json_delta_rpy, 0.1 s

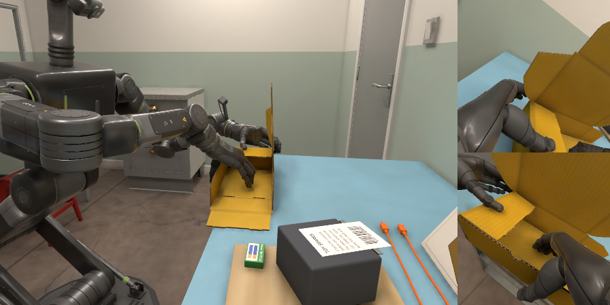R 516 94 22, -12 27 -95, 92 38 -1, 84, tips 15 -3 124, 21 96 125, 4 96 126, -12 97 121, -28 98 106. L 567 248 82, 52 -78 -34, -84 -53 -8, 95, tips 22 9 123, 21 -97 126, 4 -106 125, -13 -107 122, -28 -102 104. Base. Camera 797 -708 356, -32 90 -29, 94 34 0

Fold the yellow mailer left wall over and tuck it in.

{"right": {"grip": 0.86}, "left": {"grip": 0.96}}
